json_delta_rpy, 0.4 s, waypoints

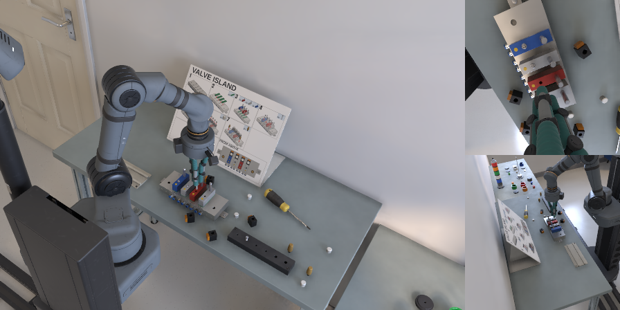R 403 -16 977, 0 -1 -100, 93 36 0, 8. Base. Camera -434 -607 2087, 63 35 -69, 55 -83 7

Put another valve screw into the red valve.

{"arm": {"position": {"x": 0.2, "y": 0.7, "z": -4.3}, "rotation": {"roll": 0.3, "pitch": -0.1, "yaw": -0.1}, "grip": 0.04}, "base": {"forward": 0.0, "left": -0.1, "turn_left": 0.0}}
